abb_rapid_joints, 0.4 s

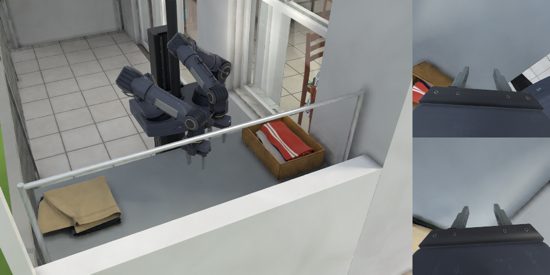R joints 14 47 36 77 133 -74 -93, 558 -180 1003, 0 0 -100, 82 57 0, 58. L joints -74 70 -73 92 49 70 -60, 445 -18 1003, 0 0 -100, -81 -58 0, 58. Torso joints 568. Base. Camera 1748 -767 2143, -70 37 -60, 47 88 0
T_ROB_R: MoveAbsJ [14.0,47.4,35.7,77.3,132.6,-74.0,-93.0], vmax, fine, tool0;
T_ROB_R: g_MoveTo 57.8;
T_ROB_L: MoveAbsJ [-73.6,70.1,-73.1,91.8,49.0,70.1,-60.1], vmax, fine, tool0;
T_ROB_L: g_MoveTo 57.5;
Set_torso [568.0];
Set_base [0.0,0.0,0.0];

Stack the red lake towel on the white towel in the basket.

T_ROB_R: MoveAbsJ [13.9,47.4,35.7,77.2,132.5,-74.1,-93.0], vmax, fine, tool0;
T_ROB_L: MoveAbsJ [-73.5,70.0,-73.0,91.8,49.1,70.1,-60.1], vmax, fine, tool0;
Set_base [-0.9,0.5,-3.1];
